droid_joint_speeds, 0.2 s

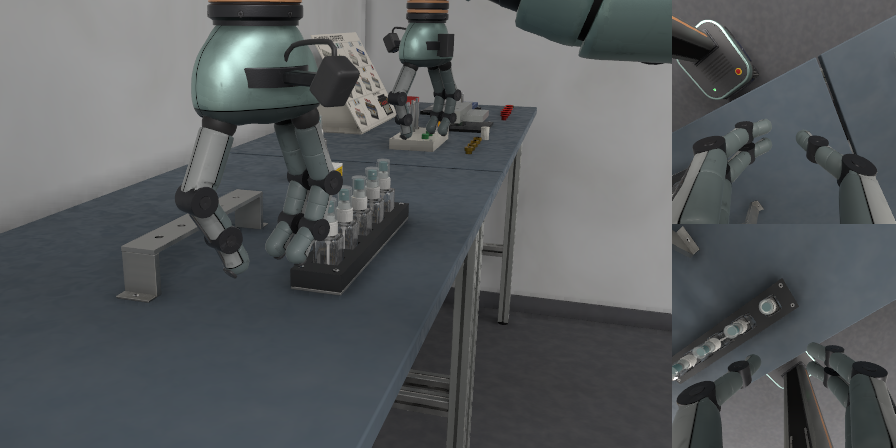R joints -9 9 121 9 -111 132, 358 -269 1010, 1 -1 -100, -61 -79 0, 50, tips 0 -34 145, 12 33 147, -12 33 147. L joints 2 22 107 23 -108 -120, 421 333 1013, 0 0 -100, 60 80 0, 26, tips 0 22 146, 12 -21 146, -12 -21 147. Torso joints 925. Base. Camera 283 778 1164, 18 -94 -28, -98 -19 0

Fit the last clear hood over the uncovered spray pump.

[-0.65, -0.17, 0.70, -0.20, -0.07, -0.02, 0.60, 0.000, 0.000, 0.000, 0.000, 0.000, 0.000, 0.000, 0.000, 0.000, 0.02, -0.02, -0.03, -0.02, 0.00, -0.02, 0.79, 0.000, 0.000, 0.000, 0.000, 0.000, 0.000, 0.000, 0.000, 0.000, 0.000, 0.000, 0.000, 0.00]
